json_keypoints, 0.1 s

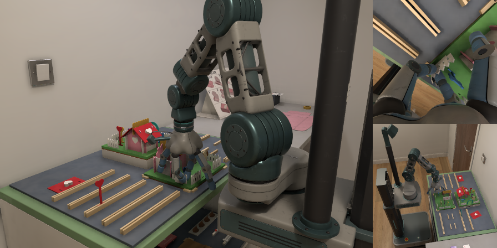R 348 34 49, 3 -6 -100, -1 -100 6, 0, tips 0 -8 156, 97 0 156, 0 7 157, -98 0 156. Base. Camera -152 761 470, 54 -80 -27, -83 -56 0
{"arm": {"points": [344.1, 42.1, 168.8, 347.6, 44.4, 48.4, 347.4, 24.4, 49.7], "thumb": [0.0, -7.8, 155.9], "index": [96.6, 0.0, 155.5], "middle": [0.0, 6.8, 157.0], "ring": [-97.7, 0.0, 155.7]}, "base": [0.0, 0.0, 0.000]}

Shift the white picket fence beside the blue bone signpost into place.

{"arm": {"points": [344.1, 42.3, 162.7, 348.6, 44.9, 42.4, 348.5, 24.9, 43.6], "thumb": [0.0, 19.2, 135.1], "index": [96.7, 0.0, 155.4], "middle": [0.0, -35.1, 117.0], "ring": [-98.4, 0.0, 155.8]}}
